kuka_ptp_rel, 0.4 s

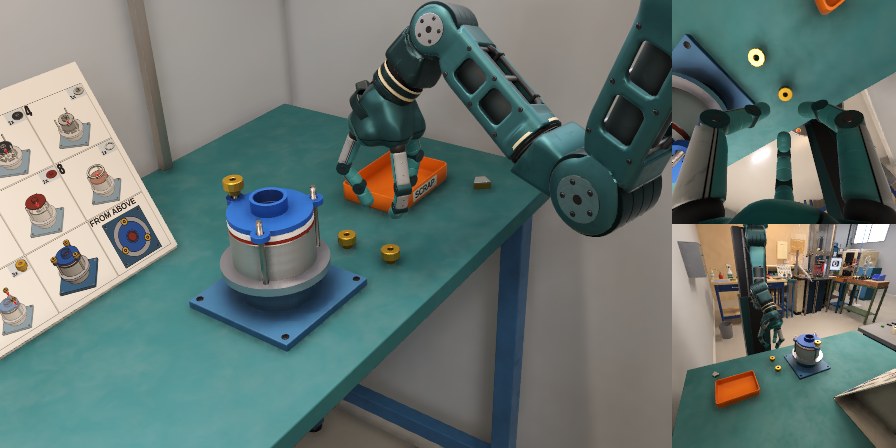R joints 15 11 112 23 -89 149, 475 -63 964, 1 0 -100, -92 -39 -1, 39, tips 0 -28 152, 24 14 152, -24 14 152. Torso joints 772. Base. Camera -68 735 1494, 54 -67 -51, -80 -59 -6

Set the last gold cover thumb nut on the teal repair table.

PTP_REL {A1 -6.32, A2 10.99, A3 -0.59, A4 0.43, A5 -9.46, A6 4.20}
GRIP(39.8)
